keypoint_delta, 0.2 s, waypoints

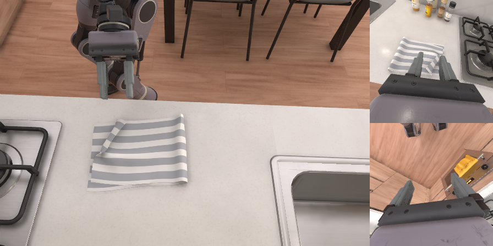R -545 367 854, 0 100 0, 69 0 -73, 94. L -125 475 359, 7 50 -87, -100 0 -8, 41. Camera 972, 3 85 52, 100 -3 0

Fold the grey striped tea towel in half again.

L506513492523500501479500498
